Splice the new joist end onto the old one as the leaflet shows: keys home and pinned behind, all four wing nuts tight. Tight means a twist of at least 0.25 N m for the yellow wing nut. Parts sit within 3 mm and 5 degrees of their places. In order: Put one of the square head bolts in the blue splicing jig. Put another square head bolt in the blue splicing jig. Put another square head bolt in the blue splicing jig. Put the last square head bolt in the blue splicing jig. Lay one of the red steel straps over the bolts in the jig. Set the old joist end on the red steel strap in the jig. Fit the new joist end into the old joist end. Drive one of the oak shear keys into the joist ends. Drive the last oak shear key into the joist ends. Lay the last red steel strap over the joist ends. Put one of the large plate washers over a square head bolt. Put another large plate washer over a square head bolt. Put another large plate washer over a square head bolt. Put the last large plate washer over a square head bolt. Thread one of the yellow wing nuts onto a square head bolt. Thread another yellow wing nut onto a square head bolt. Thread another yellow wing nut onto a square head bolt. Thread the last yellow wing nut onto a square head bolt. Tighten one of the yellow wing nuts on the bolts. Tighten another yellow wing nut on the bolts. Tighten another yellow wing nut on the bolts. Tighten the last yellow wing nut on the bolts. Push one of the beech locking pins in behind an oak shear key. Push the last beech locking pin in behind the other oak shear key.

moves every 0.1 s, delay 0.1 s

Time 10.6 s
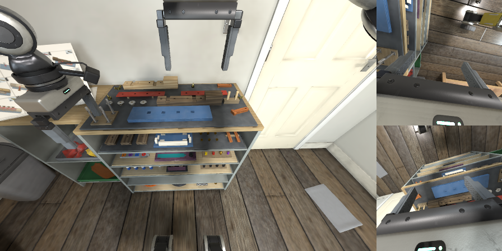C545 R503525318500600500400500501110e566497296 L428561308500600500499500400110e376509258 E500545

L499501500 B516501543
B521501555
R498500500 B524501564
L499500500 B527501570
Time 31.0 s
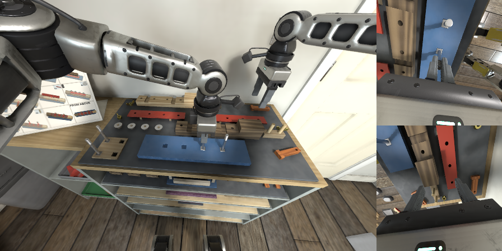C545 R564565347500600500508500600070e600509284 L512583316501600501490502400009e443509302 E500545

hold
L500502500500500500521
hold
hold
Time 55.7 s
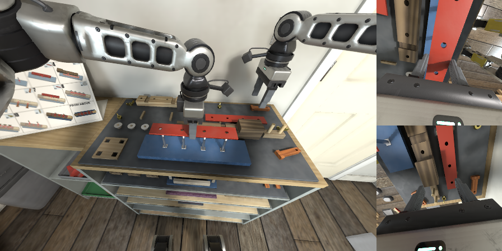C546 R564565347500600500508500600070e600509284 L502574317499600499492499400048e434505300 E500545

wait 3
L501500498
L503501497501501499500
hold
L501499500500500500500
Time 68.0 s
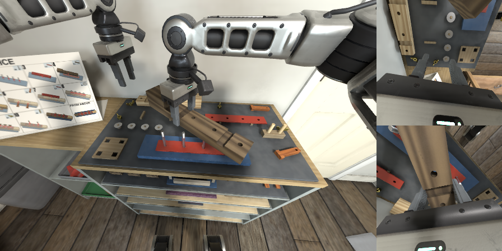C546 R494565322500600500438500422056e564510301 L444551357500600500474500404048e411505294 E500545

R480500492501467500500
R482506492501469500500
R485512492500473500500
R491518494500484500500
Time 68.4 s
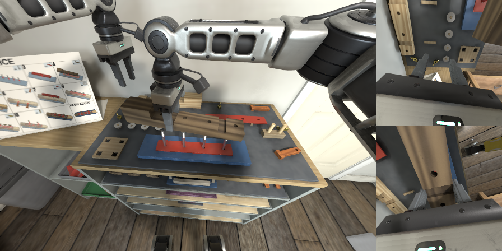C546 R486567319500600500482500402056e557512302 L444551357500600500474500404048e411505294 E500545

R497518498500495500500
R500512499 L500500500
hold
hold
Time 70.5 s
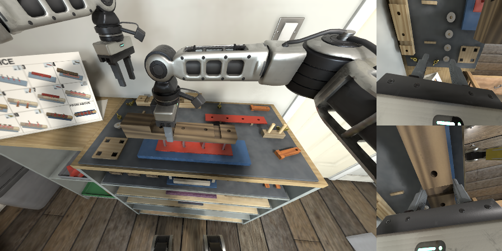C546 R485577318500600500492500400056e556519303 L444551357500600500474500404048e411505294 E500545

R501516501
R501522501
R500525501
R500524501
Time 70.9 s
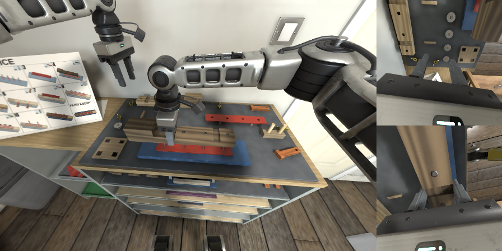C546 R485584318500600500492500400056e556521304 L444552357500600500474500404048e411505294 E500545

R500521501
R500516500501500500500
R499511500
R499506500
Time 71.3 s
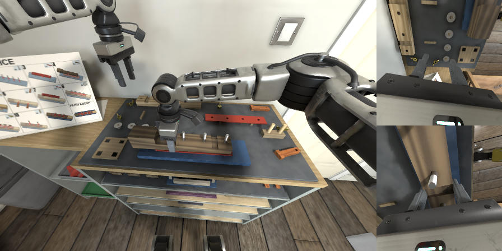C546 R485593318500600500491500400056e555527304 L444552357500600500474500404048e411505294 E500545

R500501500
hold
hold
R500501500500500500514
R500501500500500500512
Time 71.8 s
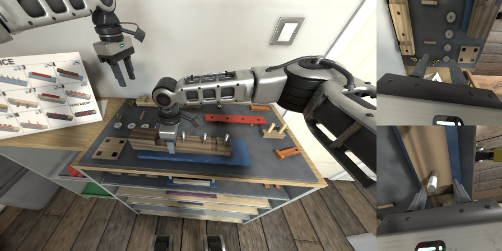C546 R485594318500600500492500400056e555527304 L444552357500600500474500404048e411505294 E500545

hold
hold
R500500500
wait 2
R501490500
R503477499e506484499
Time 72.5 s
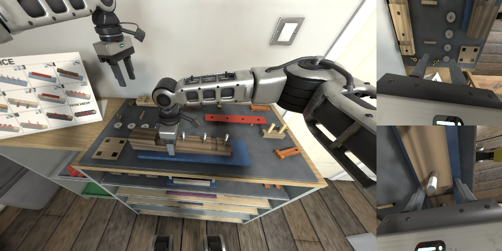C546 R485595318500600500492500400068e555528304 L444551357500600500474500404048e411505294 E500545

R510465499
R517458499
R530458500
R542463499500500500484
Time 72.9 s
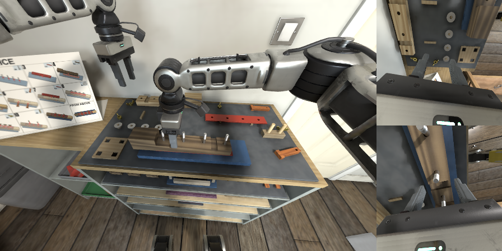C546 R489581318500600500491500400068e560520303 L444551357500600500474500404048e411505294 E500545

R550470500e547484487
R554477501499499499500e547488484
R552482500e545493482
R545486498
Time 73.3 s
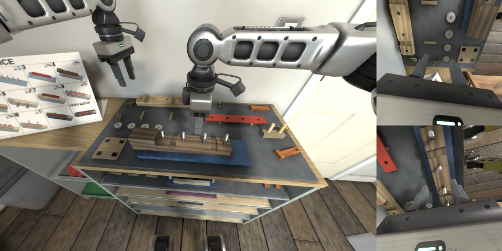C545 R509567318500600501492501400052e579513298 L444551357500600500474500404048e411505294 E500545

R530497498
R515507499
R505508500
hold
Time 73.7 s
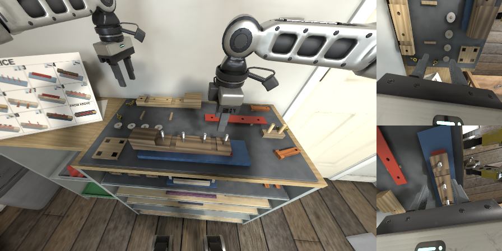C545 R523566317500600500492500400052e591514292 L444552357500600500474500404048e411505294 E500545

hold
hold
B500500496
B500500485
B500500470
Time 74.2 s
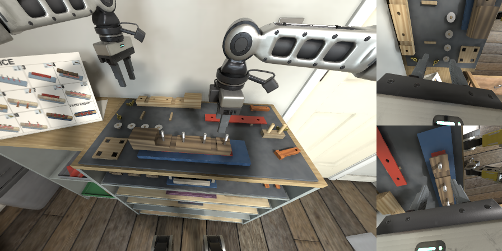C546 R523566317500600500492500400052e591514292 L444552357500600500474500404048e411505294 E500545

L502500500 B500500455
L502500501 B500500442
R501500500 B500500434
L501500500 B500500430
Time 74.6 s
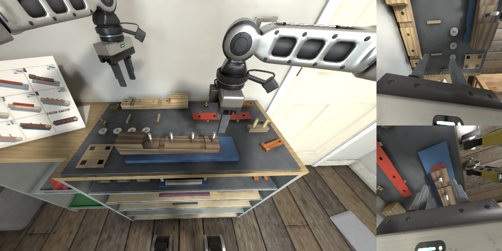C546 R523566317500600500492500400052e591514292 L444552357500600500474500404048e411505294 E500545

B500500430
B500500435
B500500443
B500500455
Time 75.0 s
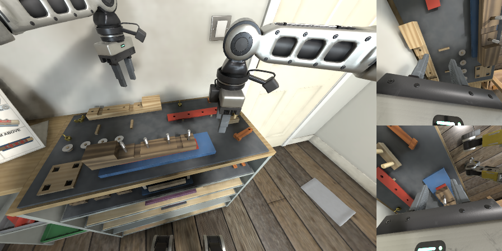C546 R523566317500600500492500400052e591514292 L444552357500600500474500404048e411505294 E500545

B500500470
L498500500 B500500486
R498500500
L498500499
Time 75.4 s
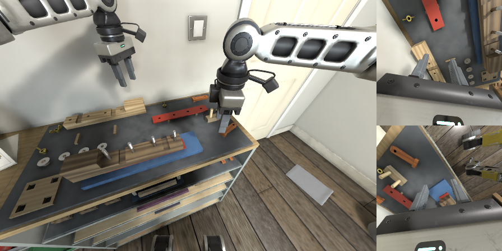C546 R523566317500600500492500400052e591514292 L444552357500600500474500404048e411505294 E500545

hold
hold
hold
hold
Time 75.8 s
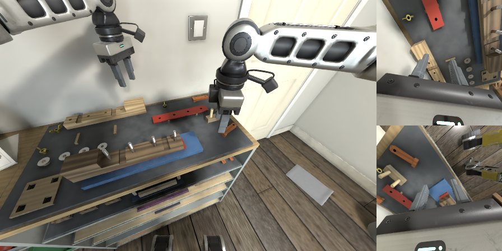C546 R523566317500600500492500400052e591514292 L444552357500600500474500404048e411505294 E500545

L493497500501497500500
L485496501501493500500
L472508504502488501500
L462524507504484501500
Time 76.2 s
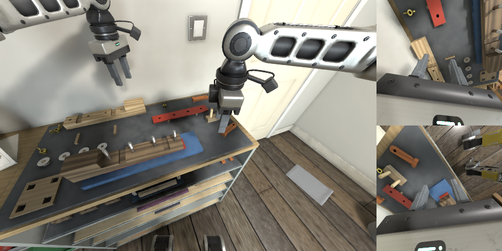C545 R523566317500600500492500400052e591514293 L440551358500600502480502402048e409505293 E500545

L456534508504482501500
L453535508504481501522e479514489
L453535508505480500500e481513490
L454534508505481500500
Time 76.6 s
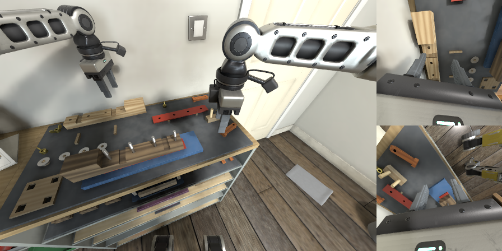C546 R523566317500600500492500400052e591514292 L420565361497600507508507401070e400511289 E500545

L457533506504483500500
L462531504504485500500
L476526502503490500500
L489520501502495500500
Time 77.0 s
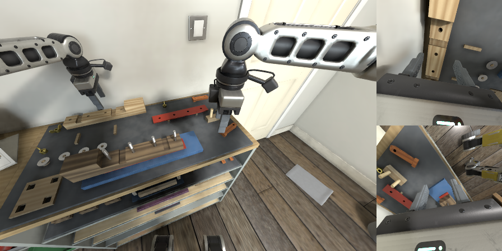C546 R523566317500600500492500400052e591514292 L403579364495599512532513406070e394518286 E500545

L498511501
L500504500
hold
L500500500
hold
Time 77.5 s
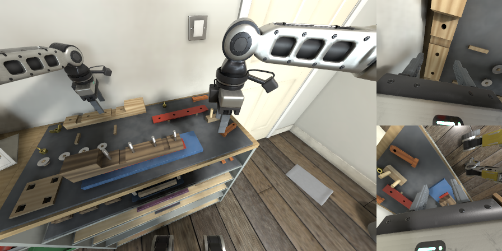C546 R523566317500600500492500400052e591514292 L402583364495599513534514407070e393520286 E500545

hold
L499511502
L499523504
L499527504
L498525503e505509506
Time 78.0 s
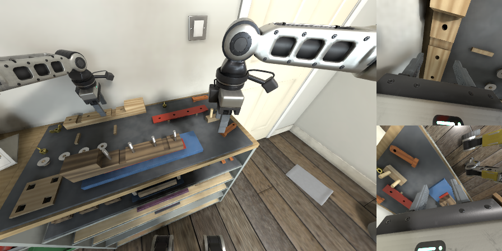C546 R523566317500600500492500400052e591514292 L402589365495599513534514407070e394523287 E500545

L498523503
L498521503
L499513502
hold
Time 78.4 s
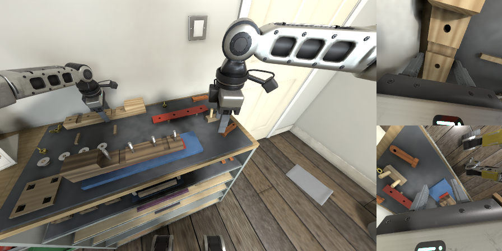C546 R523566317500600500492500400052e591514292 L401599366495599513534514407070e396527289 E500545

L500499500500500500500
L500500500500500500460
L500500500500500500460
L500500500500500500460
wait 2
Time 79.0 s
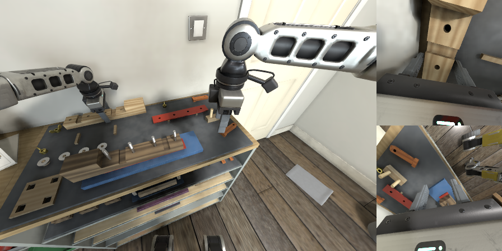C546 R523566317500600500492500400052e591514292 L401599366495599513534514407070e396528289 E500545

hold
L501500500500500500460
L501501500500500500490
L500501500500500500490
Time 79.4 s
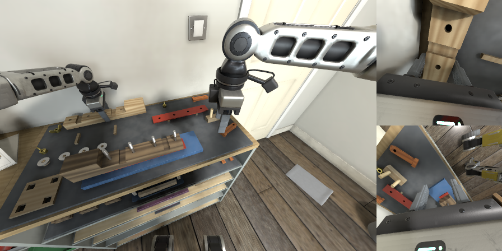C545 R523566317500600500492500400052e591514292 L401599366495599513534514407059e396528289 E500545

L500501500500500500490
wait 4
L500491500
L500482500
L500476501501500500490
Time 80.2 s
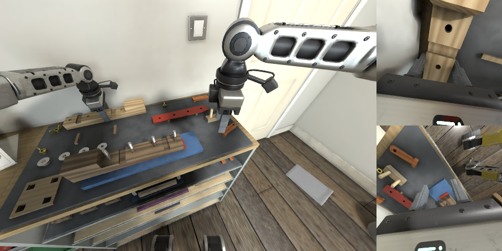C546 R523566317500600500492500400052e591514292 L401598366495599512534513407057e396527289 E500545

L500475500501500500490
L500484500500500500490
L500493500
hold
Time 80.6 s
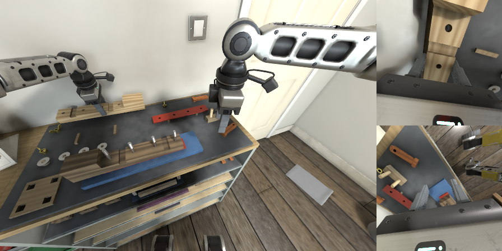C546 R523566317500600500492500400052e591514292 L401589366495599513533514407056e395524288 E500545

L500498500
hold
hold
hold
R498491504499508508500 L502484500
